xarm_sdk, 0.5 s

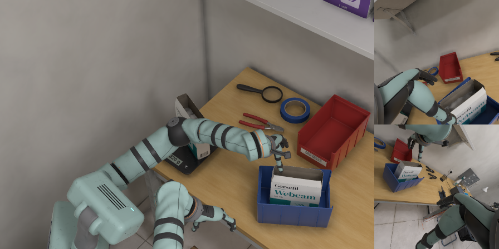R 465 41 331, 0 0 -100, 100 0 0, 81, tips 13 -10 103, 18 89 104, 3 89 105. L 695 284 288, 32 -10 -94, -29 -96 0, 79, tips 13 7 104, 18 -85 105, 4 -85 105. Camera 445 -734 1674, -2 65 -76, 100 -6 -7
right.set_servo_cartesian([465.5, 40.9, 331.3, -179.8, 0.1, 90.1])
right.set_gripper_position(850)
right.move_thumb(12.6, -10.2, 103.3)
right.move_index(17.8, 89.0, 104.3)
right.move_middle(3.4, 89.5, 105.3)
left.set_servo_cartesian([694.9, 284.1, 287.6, 179.9, -19.9, -16.7])
left.set_gripper_position(837)
left.move_thumb(12.8, 7.0, 103.9)
left.move_index(18.0, -84.8, 105.2)
left.move_middle(4.0, -85.2, 105.3)

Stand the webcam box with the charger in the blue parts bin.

finish()
